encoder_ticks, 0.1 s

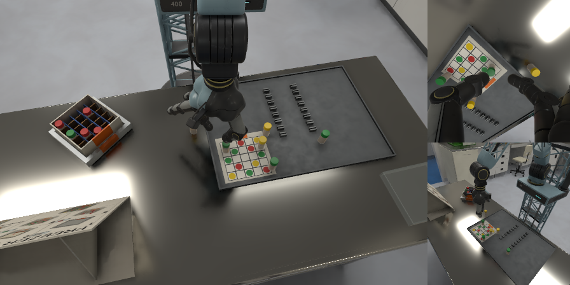R joints -15 26 -12 116 8 38 128, 634 54 987, 0 -1 -100, -63 -77 1, 32, tips 0 -29 176, 30 125 157, 0 26 178, -30 123 159. Torso joints 530. Camera 1022 31 1583, -51 2 -86, 4 100 0
1872,2349,1911,3366,2137,2485,3501,32,0,-29,176,30,125,157,0,26,178,-30,123,159,530

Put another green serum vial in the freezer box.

1858,2362,1917,3364,2146,2472,3513,32,0,-29,176,30,125,157,0,27,178,-30,125,156,530
